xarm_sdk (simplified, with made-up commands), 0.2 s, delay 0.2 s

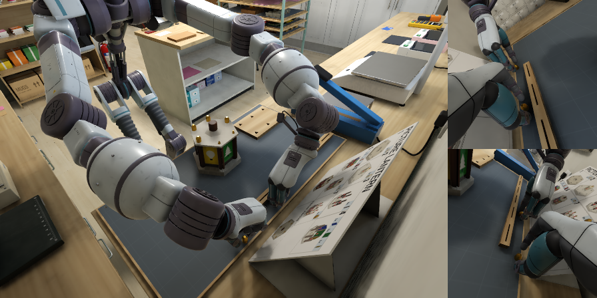R 947 -205 39, 0 2 -100, 20 98 2, 16, tips 22 33 154, 23 83 155, 8 54 93. L 937 -41 31, 0 -3 -100, -15 99 -3, 16, tips 22 -33 153, 23 -84 155, 9 -54 93. Base. Camera 1161 -437 610, -57 49 -66, 70 71 -7
right.set_servo_cartesian([947.4, -204.7, 39.4, 178.8, -0.2, 168.6])
right.set_gripper_position(113)
right.move_thumb(21.5, 32.6, 153.7)
right.move_index(22.7, 83.2, 154.9)
right.move_middle(8.1, 54.4, 92.9)
left.set_servo_cartesian([937.1, -40.7, 30.6, -178.5, -0.1, -171.2])
left.set_gripper_position(112)
left.move_thumb(21.6, -32.7, 153.3)
left.move_index(23.0, -83.5, 155.0)
left.move_middle(8.7, -54.2, 92.8)
base.move(0.0, 0.0, 0.0)

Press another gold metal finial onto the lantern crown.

right.set_servo_cartesian([947.4, -204.6, 39.4, 178.7, -0.2, 168.6])
right.move_thumb(21.6, 32.7, 153.7)
right.move_index(23.1, 82.7, 154.9)
right.move_middle(8.5, 54.5, 92.7)
left.set_servo_cartesian([937.7, -39.7, 29.6, -178.5, 0.0, -171.2])
left.set_gripper_position(38)
left.move_thumb(21.7, -39.8, 153.3)
left.move_index(24.3, -74.7, 155.1)
left.move_middle(8.7, -54.3, 93.0)
base.move(-0.1, 0.0, 0.0)
